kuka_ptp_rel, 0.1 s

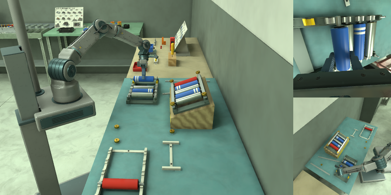R joints -38 65 -38 69 18 74 41, 614 130 941, -25 -36 -90, -52 -74 43, 39. Torso joints 614. Base. Camera -189 -1313 1637, 44 77 -46, 86 -51 -3

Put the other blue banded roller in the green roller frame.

PTP_REL {A1 0.25, A2 0.92, A3 0.36, A4 -0.33, A5 0.17, A6 -0.61, A7 0.20}
GRIP(29.9)
